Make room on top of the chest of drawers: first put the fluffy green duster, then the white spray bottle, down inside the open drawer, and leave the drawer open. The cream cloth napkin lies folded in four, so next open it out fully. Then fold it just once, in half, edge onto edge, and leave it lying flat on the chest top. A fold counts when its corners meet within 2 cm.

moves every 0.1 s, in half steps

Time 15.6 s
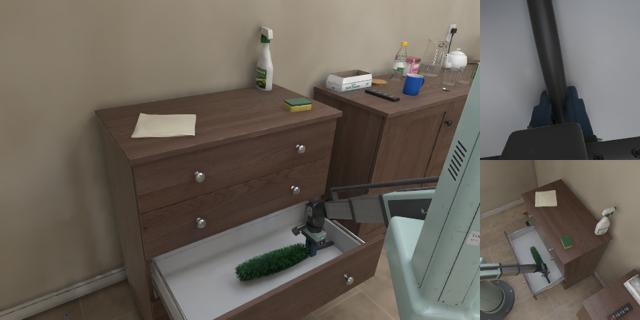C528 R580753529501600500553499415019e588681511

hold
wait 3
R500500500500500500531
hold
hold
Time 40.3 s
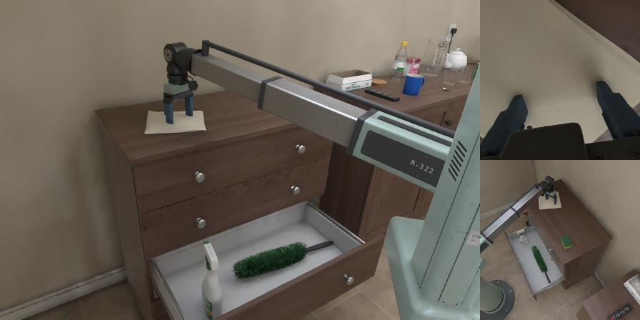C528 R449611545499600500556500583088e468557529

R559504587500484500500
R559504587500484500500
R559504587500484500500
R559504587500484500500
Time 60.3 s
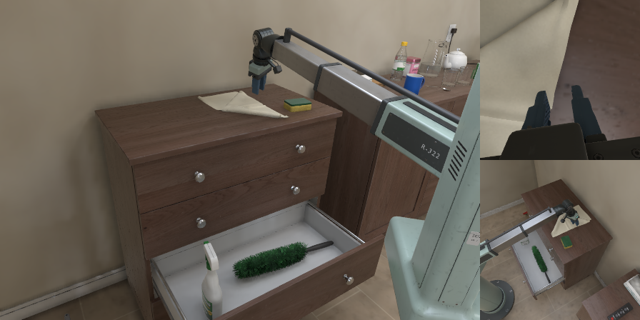C528 R518600602498596528563479575030e534549561

R451502583462548509500
R452506585463546511500
R456512579469540510500
R460518568475532508503
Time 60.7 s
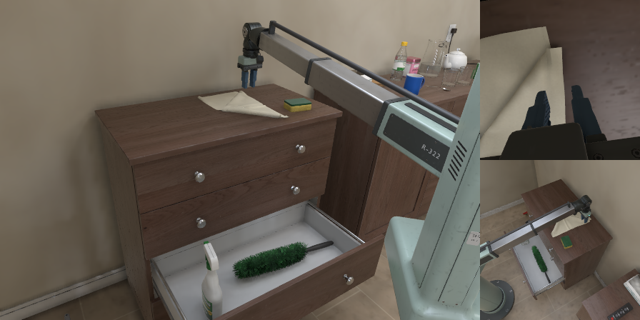C528 R508601619496600505584501554030e523548592

R469522555482524504500
R477522544488516503500
R484518527495508503500
R489514519496504502500
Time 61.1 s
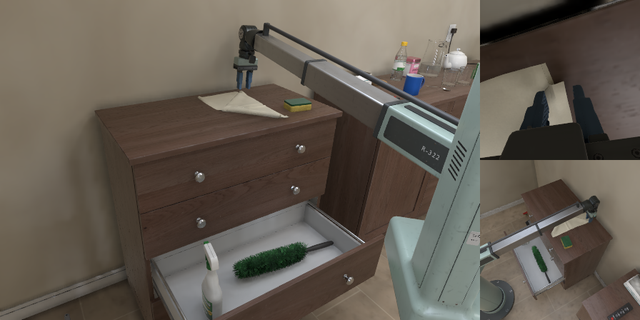C528 R504606628494600497590507544033e519551607

hold
hold
hold
hold
R499504498
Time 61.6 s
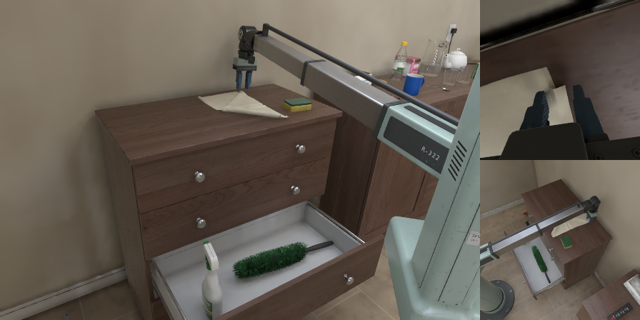C528 R504606628494600497590507544033e519552608

R499508498
R498516496
R497520495
R497518493
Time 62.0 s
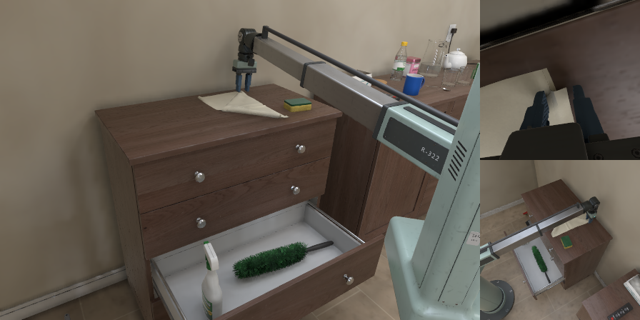C528 R503609628494600497590507544033e519555608

R497512495
hold
hold
R502500499501500502489
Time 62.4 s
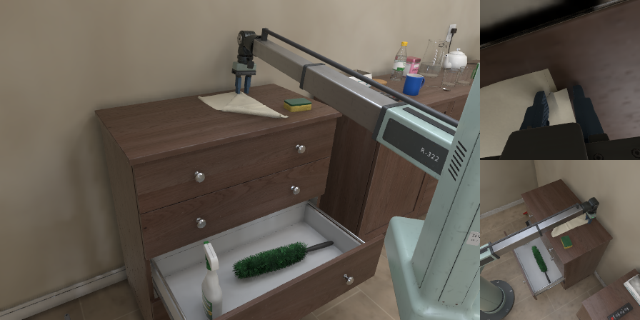C528 R503611627494600497590507544033e518556607

hold
hold
hold
hold
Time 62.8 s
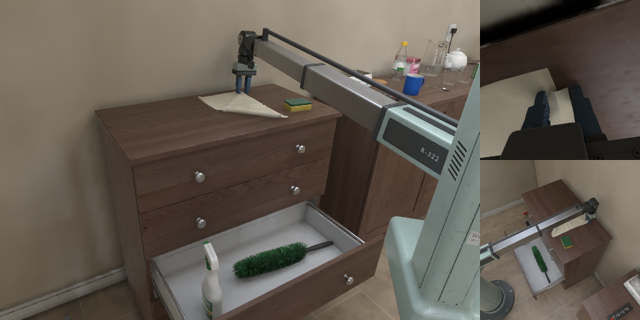C528 R503611627493600497590508544026e519556607

hold
hold
hold
R501500502500500500490
R500500500500500500490
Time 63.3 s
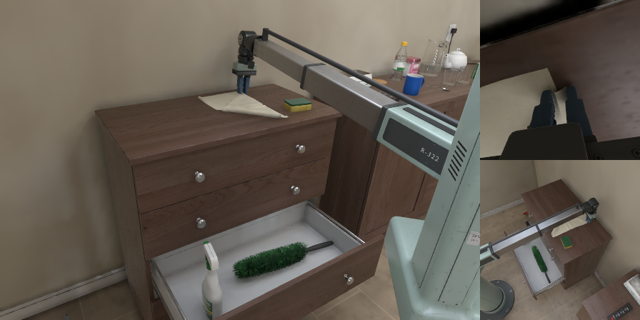C528 R503611627493600497590507544013e519556607

R500500500500500500496
hold
hold
hold
R500500500499500498495
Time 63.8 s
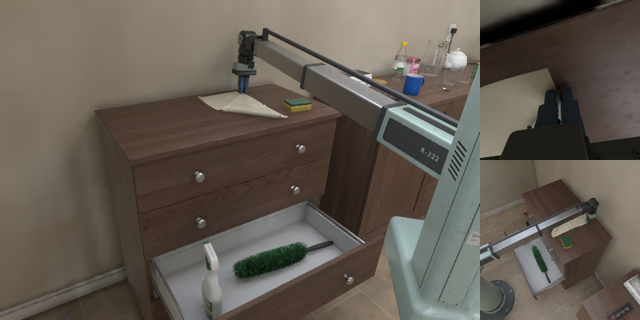C528 R503611627493600497590508544008e519556607

hold
hold
hold
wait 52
R499492494504494500500
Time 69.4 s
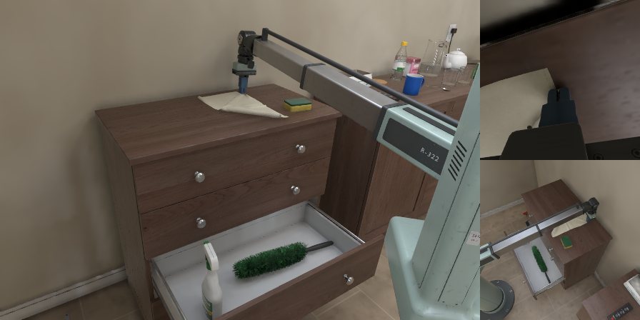C528 R503611627494600497590507544002e519556607

R499484485508488498500
R498474468513482496500
R496466455520474495500
R496456437526468494500
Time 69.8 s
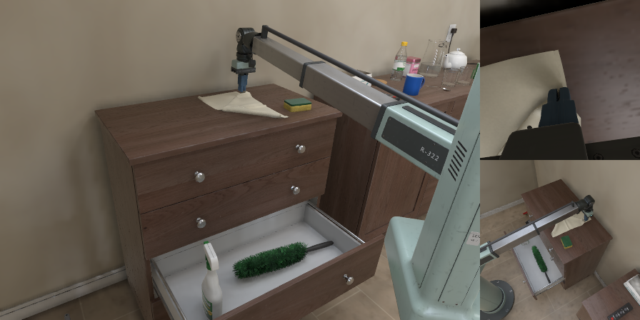C528 R503606621496600505583500555002e517552596

R495450425528462493500
R492452413527462491500
R490458409527464491500
R490462405525466492500
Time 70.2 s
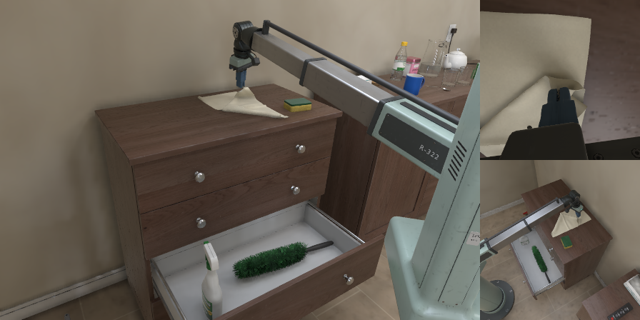C528 R501596604498597525565483574002e516544569

R489470403523468493500
R486476402523468493500
R482478402524468495500
R481482400522470494500
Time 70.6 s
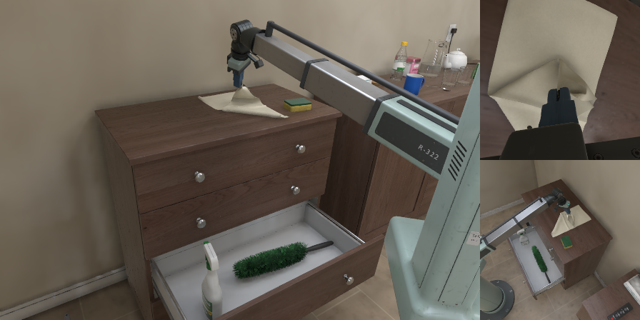C528 R498590583494591540545466583002e516543540

R479488401522472494500
R475494401520472495500
R471498398520472495500
R470500401520472495500
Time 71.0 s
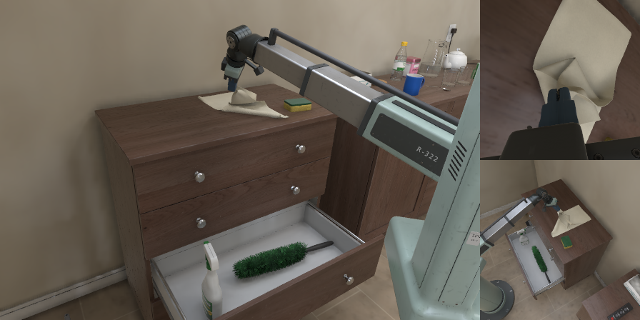C528 R492588562489585552526452584002e516545514

R466502401520472495500
R464508402520474495500
R460512404520474495500
R459516402520470495500
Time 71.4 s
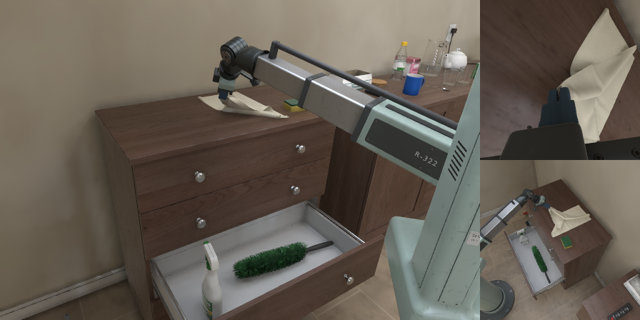C528 R485589541481577561508439579002e514550490

R457518405522468494500
R456524408523468493500
R456528413523468493500
R458538413523466493500
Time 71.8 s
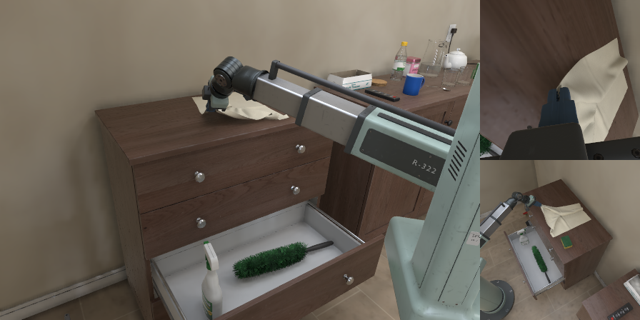C528 R475594522470567567487427567002e513560469

R461544423523466493500
R468548438520472495500
R476544454516478497500
R483538468510486497500
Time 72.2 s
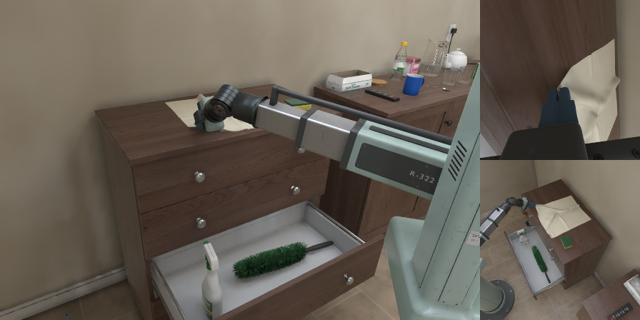C528 R468604508458559569471419551002e514572456

R490526480504492500500
R496514491
hold
hold
R500500500
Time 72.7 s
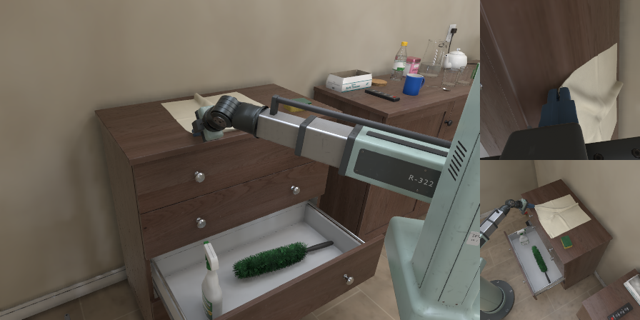C528 R467607505456557569469418548002e514576454

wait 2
R500500500500500500518
R500498500
hold
R502496499
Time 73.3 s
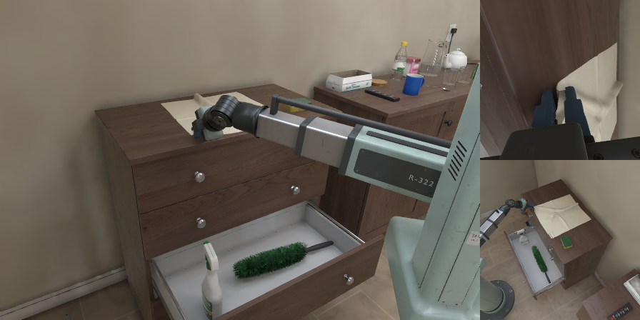C528 R467607505456557569469418548019e514576454

R501492497
R504484494
R505478493499500498500
R503476501496500495500
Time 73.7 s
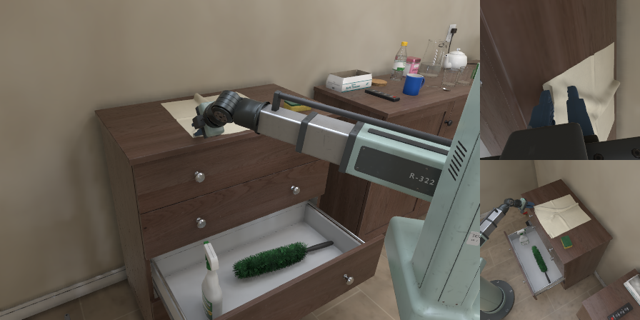C528 R468603504456558569469419549020e515573453

R494478516491500495497
R482478537488500493500
R474480557484500490500
R460490579479500488500
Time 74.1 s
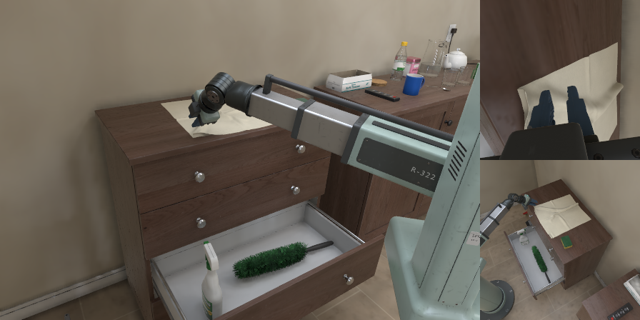C528 R464599513460567562464426557018e509565462

R453496596473500486500
R446500606473498484494
R446502608473498484492
R446502610473500484500
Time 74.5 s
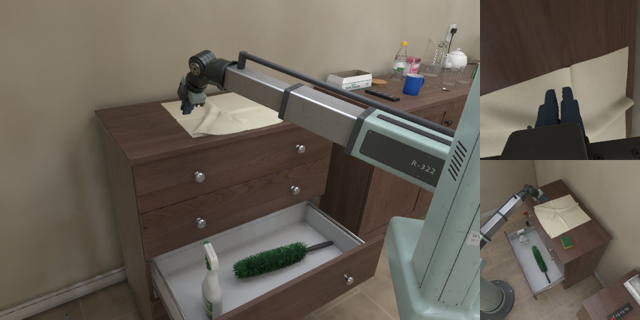C528 R453599535467582547456443570008e494557490

R446500610473500484500
R446500606473500484500
R448500605474500484492
R446502606474500484500
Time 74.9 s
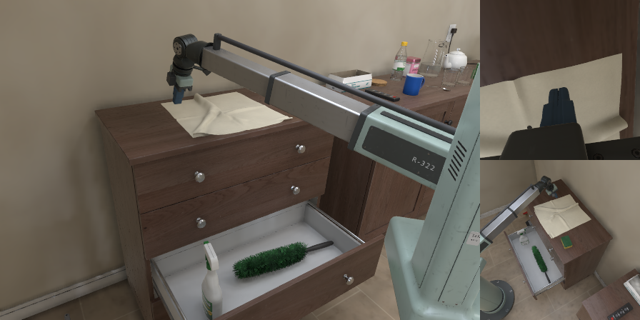C528 R442599558478593529451464579000e476550522

R449504602475500485500
R454510593479500488500
R460516583482498491500
R466520567488498493500
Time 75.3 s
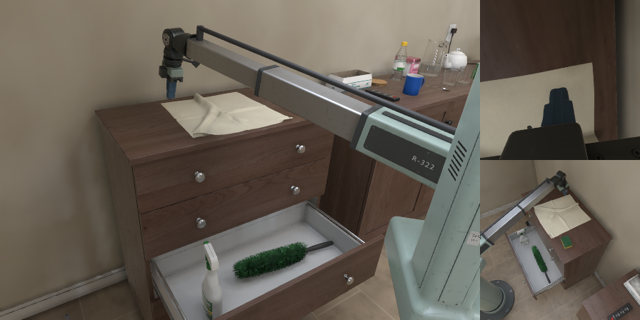C528 R433602578486598514448480583000e460549550

R474518552491500495500
R484514532
R490512520497500499500
R495506507
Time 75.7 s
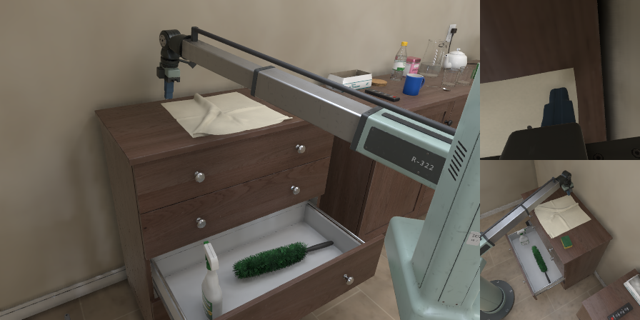C528 R429605584487599511448484584000e455551560

hold
hold
hold
R500502500
R498508501
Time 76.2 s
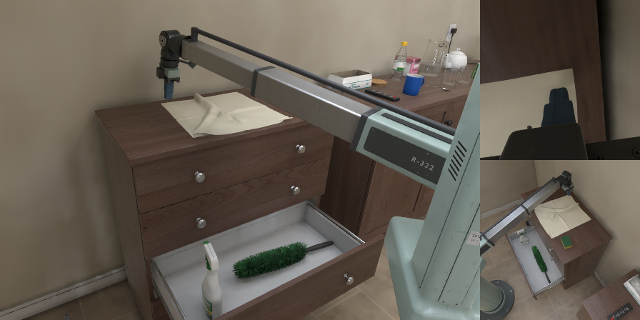C528 R429605584487599511448484584000e455552561

R498514501
R496522502499502498500
R496522502
R496520502
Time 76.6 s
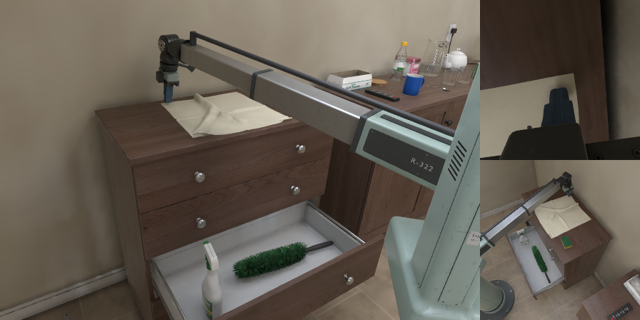C528 R429609585488599511448484584000e454555561

R500512500
hold
R500502500
hold
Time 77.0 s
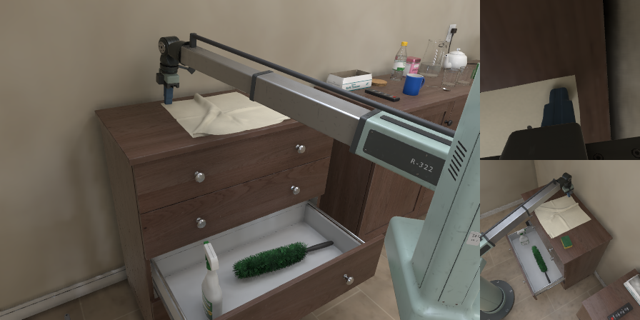C528 R429611585488599511448485584000e453557561

R496504497
R490502494
R479504488
R470504483
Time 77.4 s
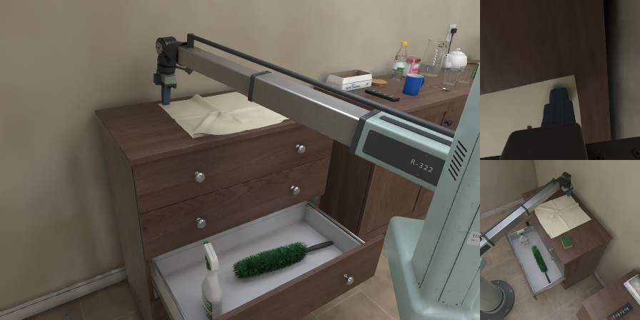C528 R426611583488599511448484584000e451557560

R467502482
R473502486
R482502491
hold
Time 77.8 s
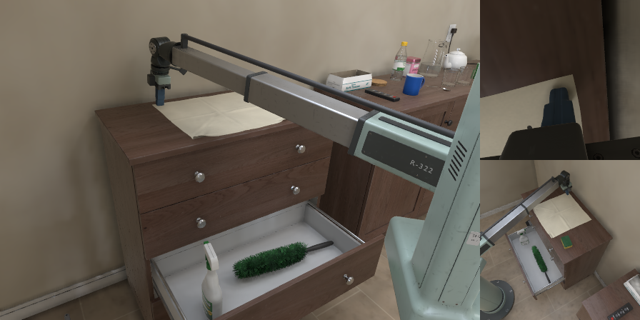C528 R421611580488599511448485584000e446557558

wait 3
R500500500
R502498499
R508488498
R518478496
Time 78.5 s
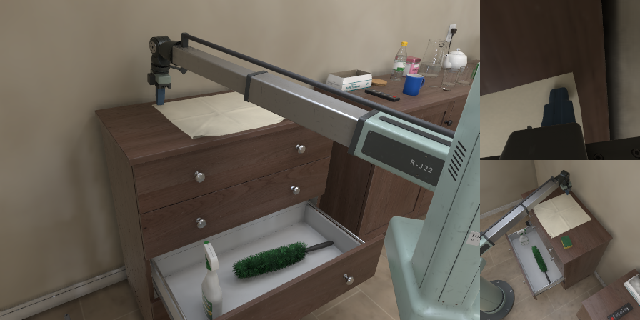C528 R422609580488599511448484584000e447556557

R534466492499500498500
R548460490
R567458488499500498500
R585462483496500497510
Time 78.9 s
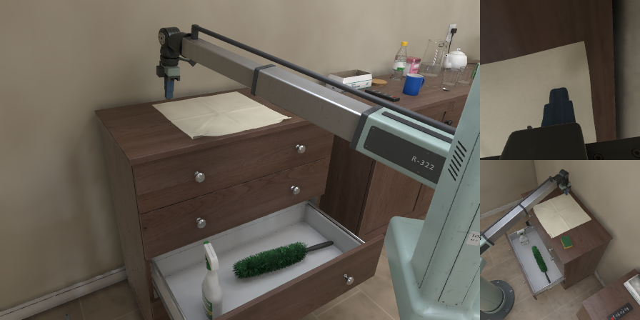C528 R434601577489599510448486584000e456549555

R604470481496500497507
R614480479496500497509
R620490478497500495500
R621500480497500495511
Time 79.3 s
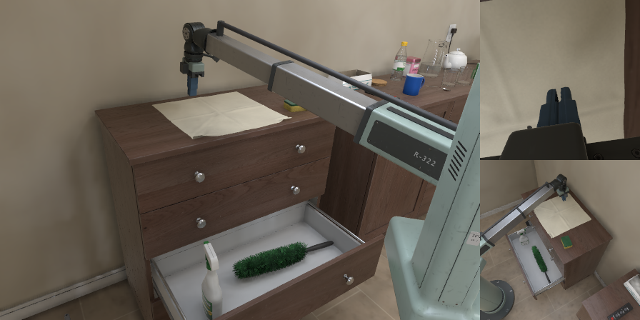C528 R458597573492599508448489584009e477545551

R622504477496498495500
R624504476496500497504
R622504477496500497500
R625504478497500495503
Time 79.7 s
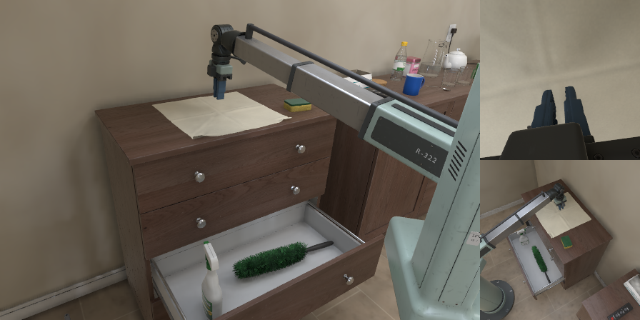C528 R484598568494600505447492584018e500545546

R625504478497500495500
R624502476496500495503
R622502477496500495500
R625504478496500495504
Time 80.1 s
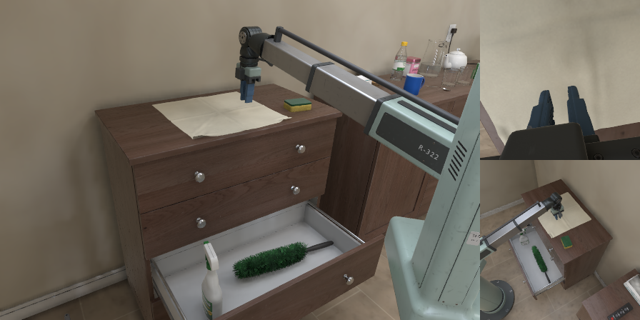C528 R510599562497600503447496585024e523546542

R618508479
R614512479498500496500
R600520481497500495500
R590526483
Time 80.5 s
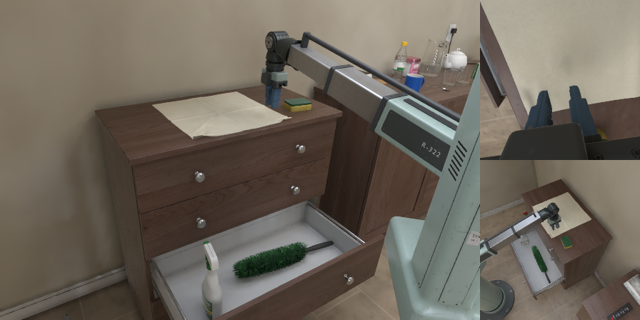C528 R533602558499600501447499585025e544549537

R565528488
R550526489499500498500
R531522494
R516516497
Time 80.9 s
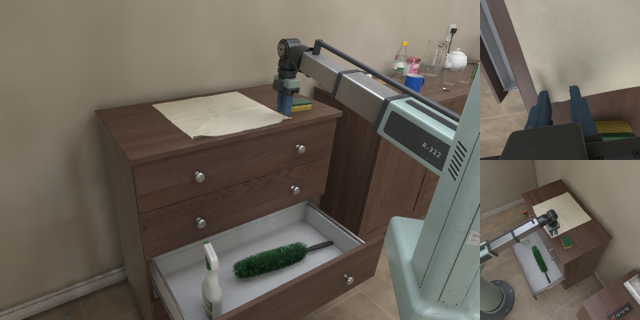C528 R542607556500600500447500585025e554554535

R506508499
hold
R502500499
hold
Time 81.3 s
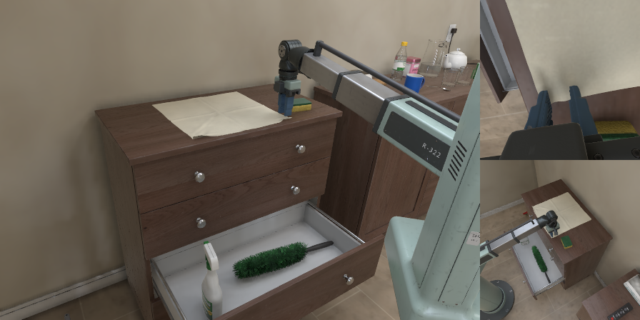C528 R543608556500600500447500585025e555555534

R500500500
hold
R497496504
R492488511
R483478524
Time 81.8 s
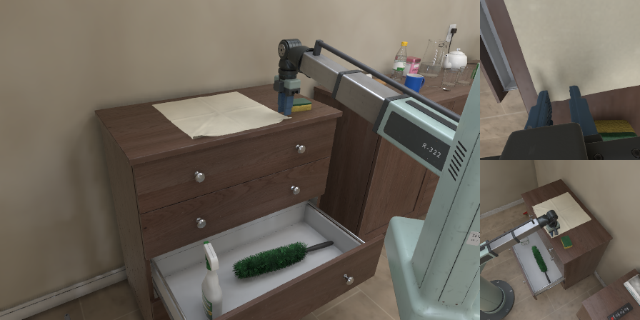C528 R542607557500600500447500585025e554554535

R473470537
R461468552
R448466567
R438470583
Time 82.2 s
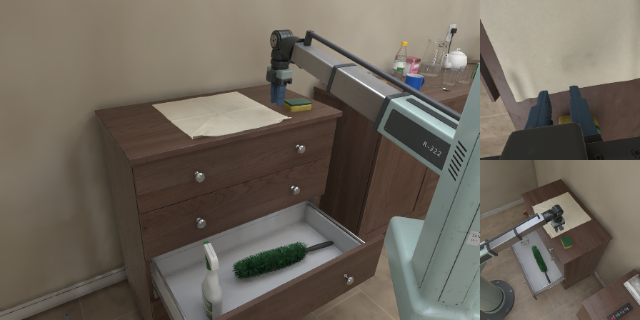C528 R534600567500600500447500585025e547548546

R431480593
R426490600
R423498603
R425504603
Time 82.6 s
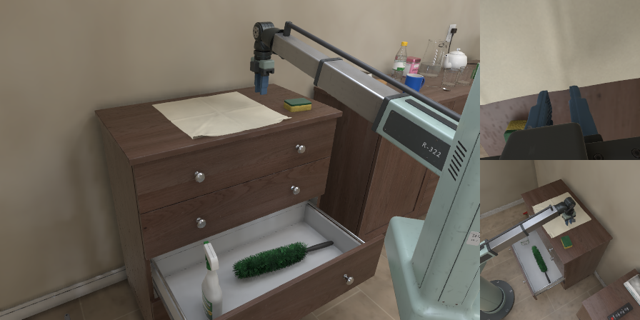C528 R519597588500600500447500585025e532545567

R426506600
R426508600
R428512599
R436518588
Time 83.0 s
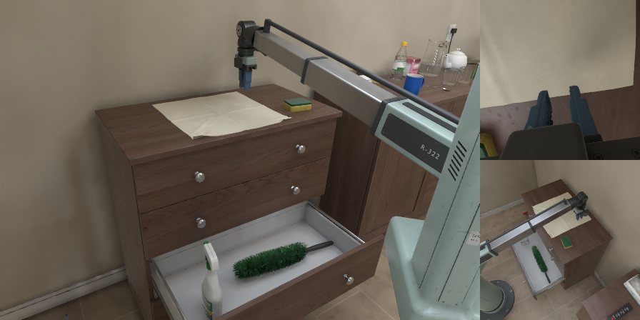C528 R504599609500600500447500585025e516546588

R442522577
R450528566
R462530550
R474526534
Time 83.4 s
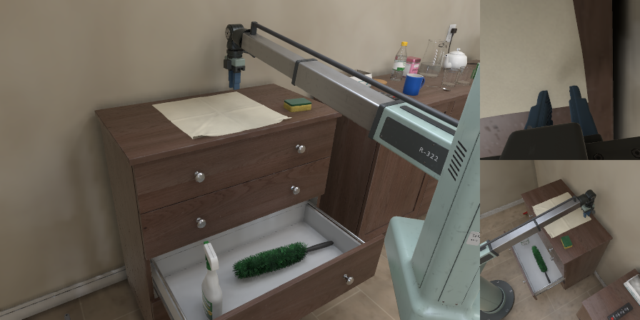C528 R494605624500600500447500585025e506551603

R484518521
R492512511
hold
hold
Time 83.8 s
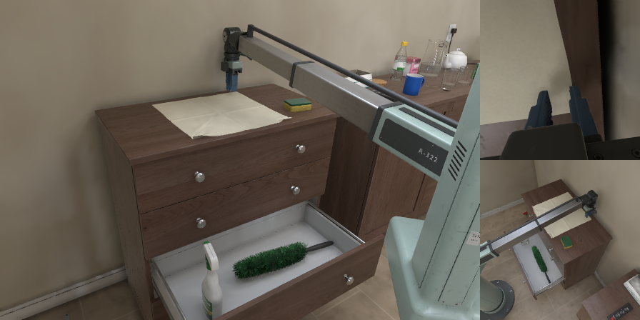C528 R491608627500600500447500585025e504553605

hold
R500504500
R498510501
R498516501498500501500
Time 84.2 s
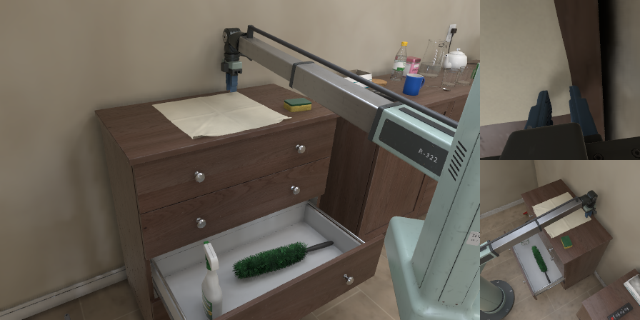C528 R491608627500600500447500585025e504554605

R496518500
R497514499
R497510499
R500506500
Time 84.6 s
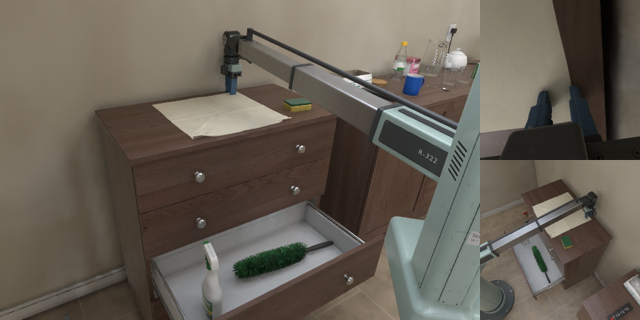C528 R491611627500600500447500585025e504557606

hold
R502504499500500500493
hold
R503504496500500500490
hold
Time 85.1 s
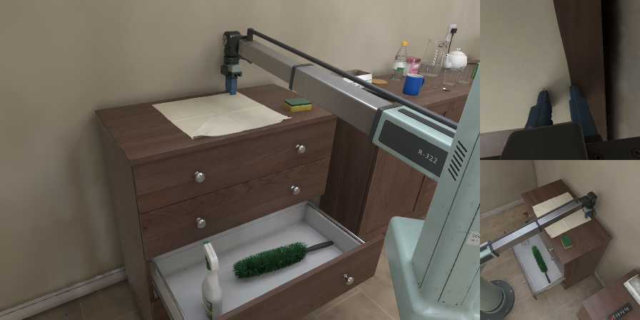C528 R491611626500600500447500585023e504557605

R503504496
R503504496500500500491
R503504496500500500492
R503504496500500500495
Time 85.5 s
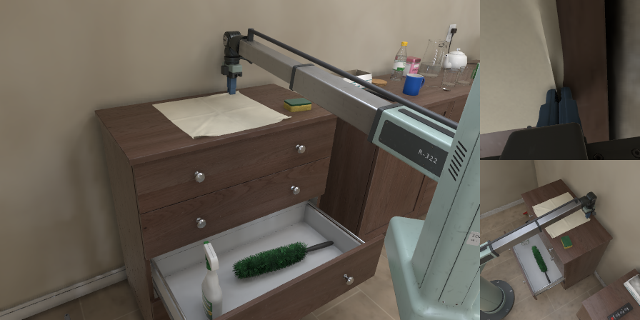C528 R491611626499600500447500585002e504557605

hold
R501504497
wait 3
R501490497501500502500
R504478494504500503500
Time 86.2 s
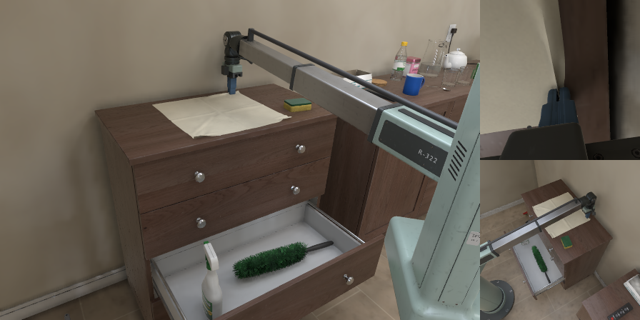C528 R491611625499600501447499585002e505556604

R508454489509500505500
R509434487512500507500
R516414477517500512500
R521406470519500513500
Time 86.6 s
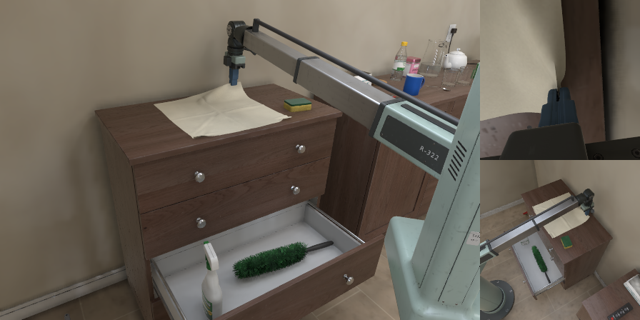C528 R493598622494599509447489584002e510545596

R527406458519500513500
R530412452519500513500
R538422444519500513500
R543432437519500513500
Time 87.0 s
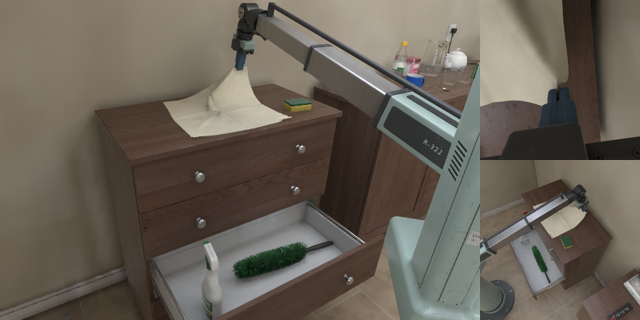C528 R500579612485596523449472581002e521530578

R549442427522500514500
R550456425522500514500
R554466419521500512500
R554480419519500513500
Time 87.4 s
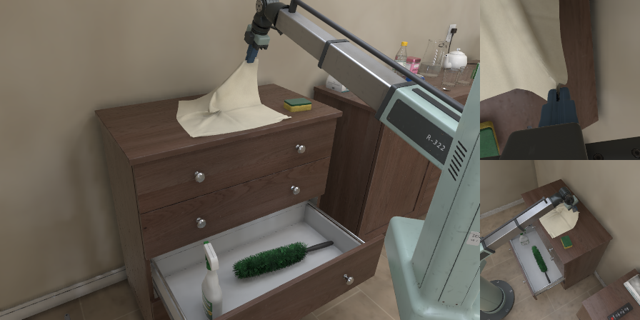C528 R510569596476589538452455575002e537525554

R556492418519500513500
R557506415519500513500
R555522416519500513500
R551532422519500513500
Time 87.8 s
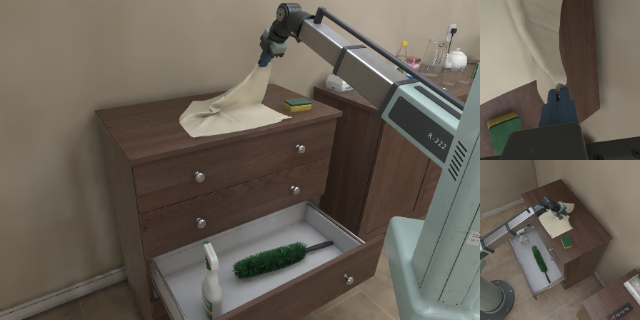C528 R522569578468580550457440568002e553531529

R550546425520500515500
R547556431519500513500
R542566440519500513500
R537576447519500511500
